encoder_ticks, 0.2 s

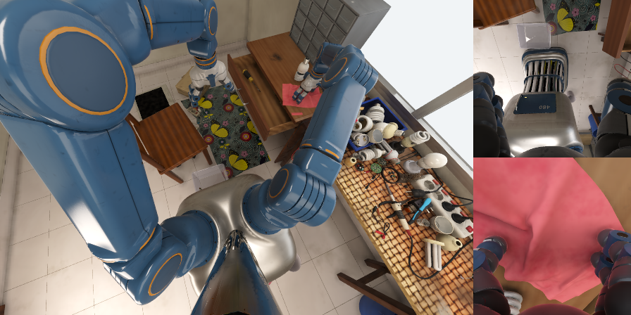R joints 45 59 7 48 -22 62 -139, 475 -582 157, -1 3 -100, -26 96 3, 95, tips 0 -60 115, 15 57 118, -15 57 118. L joints -47 42 -15 87 -7 64 128, 438 -87 387, 0 0 -100, 0 -100 0, 115, tips 0 72 116, 15 -71 117, -15 -71 117. Torso joints 120. Camera 31 -19 813, 34 -13 -93, -36 -93 0
2562,2724,2122,2597,1797,2753,468,95,0,-60,115,15,57,118,-15,57,118,1517,2525,1877,3039,1966,2773,3507,115,0,72,116,15,-71,117,-15,-71,117,120

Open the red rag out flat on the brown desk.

2566,2741,2126,2576,1803,2772,460,92,0,-58,116,15,56,118,-15,57,118,1517,2528,1878,3034,1966,2775,3507,115,0,72,116,15,-71,117,-15,-71,117,120
